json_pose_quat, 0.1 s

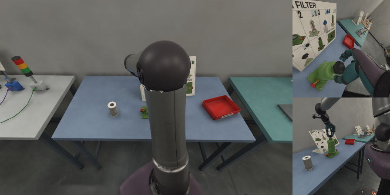R 476 -179 222, 1 0 -100, -22 -98 0, 60, tips 15 9 124, 23 85 125, 7 85 125, -10 40 66, -21 39 60. Base. Camera 13 116 742, 60 -32 -73, -47 -88 0
{"arm": {"position": [0.476, -0.179, 0.222], "rotation": [0.002, 0.994, -0.110, 0.005], "gripper": 0.060, "thumb": [0.015, 0.009, 0.124], "index": [0.023, 0.085, 0.125], "middle": [0.007, 0.085, 0.125], "ring": [-0.010, 0.040, 0.066], "little": [-0.021, 0.039, 0.060]}, "base": [0.000, 0.000, 0.000]}

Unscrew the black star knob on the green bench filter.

{"arm": {"position": [0.475, -0.178, 0.221], "rotation": [0.000, 0.924, -0.384, 0.001], "gripper": 0.054, "thumb": [0.016, 0.017, 0.124], "index": [0.023, 0.081, 0.125], "middle": [0.007, 0.081, 0.125]}}
